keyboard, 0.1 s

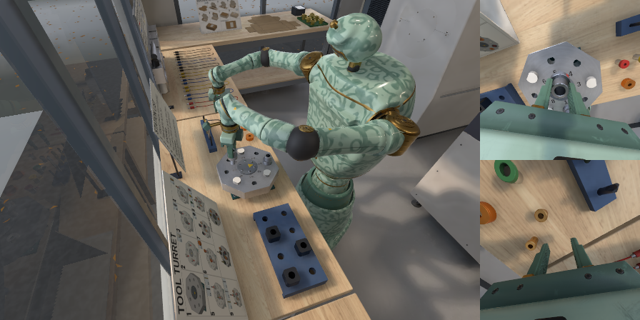R -129 763 1115, -1 100 0, -100 -1 7, 42. L -49 652 661, 1 100 0, 23 0 97, 30. Base. Camera 1621, -2 73 69, 100 3 0

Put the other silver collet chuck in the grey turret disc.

L> a5 f5 w12 q4 x30
